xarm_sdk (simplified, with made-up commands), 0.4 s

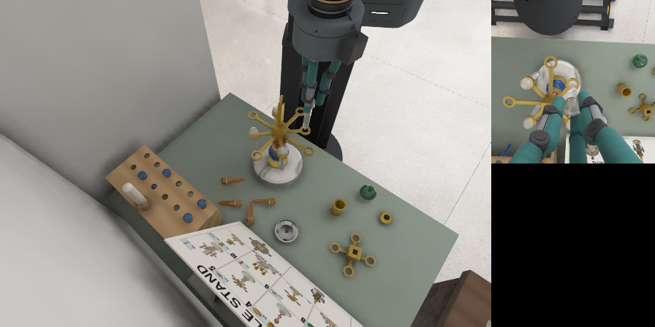R 377 -14 267, 0 0 -100, -27 96 0, 21. Base. Camera 792 -32 706, -48 -17 -86, -21 97 -7
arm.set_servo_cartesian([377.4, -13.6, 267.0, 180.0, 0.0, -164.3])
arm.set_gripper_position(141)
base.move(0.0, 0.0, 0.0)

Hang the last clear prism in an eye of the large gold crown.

arm.set_servo_cartesian([377.5, -13.0, 254.7, 180.0, 0.1, -164.4])
arm.set_gripper_position(110)
